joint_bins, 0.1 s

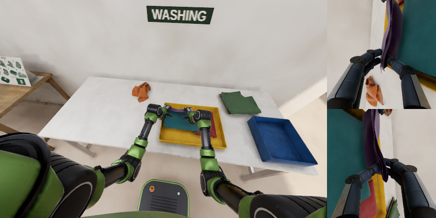R joints -6 11 95 14 -85 -10, 673 -93 133, 81 37 -45, 48 0 88, 0, tips 0 -9 144, 12 9 146, -12 9 146. L joints -12 12 92 13 -83 -5, 678 44 134, 81 -38 -44, -48 0 -88, 1, tips 0 11 147, 12 -6 148, -12 -7 148. Torso joints 642. Base. Head 8 52. Camera 109 10 861, 61 9 -79, 14 -99 0

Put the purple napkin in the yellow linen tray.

128 127 128 129 127 128 0 128 128 128 128 128 128 128 128 128 128 127 128 128 127 128 0 128 128 128 128 128 128 128 128 128 128 128 128 128 128 128
